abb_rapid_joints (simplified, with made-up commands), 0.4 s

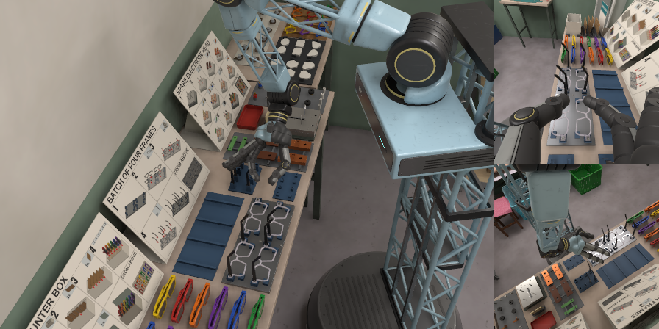R joints 29 72 -18 123 -94 -70 71, 437 -107 194, 34 75 -57, 91 -40 1, 24, tips 0 -25 176, 30 124 158, 0 23 178, -30 125 157. Torso joints 853. Camera 528 1028 1390, -2 -71 -71, -99 10 -7
MoveAbsJ [29.0,72.0,-17.8,123.4,-94.1,-70.5,70.9], v10, fine, tool0;
g_MoveTo 24.2;
Set_thumb [0.0,-24.8,175.6];
Set_index [30.3,123.5,158.1];
Set_middle [0.0,22.7,178.1];
Set_ring [-30.3,124.8,156.8];
Set_torso [853.1];

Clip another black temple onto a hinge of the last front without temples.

MoveAbsJ [31.5,72.5,-22.2,111.5,-102.6,-74.8,81.6], v300, fine, tool0;
g_MoveTo 24.6;
Set_thumb [0.0,-24.8,175.5];
Set_index [30.3,125.6,156.4];
Set_middle [0.0,22.4,178.0];
Set_ring [-30.3,125.3,156.6];
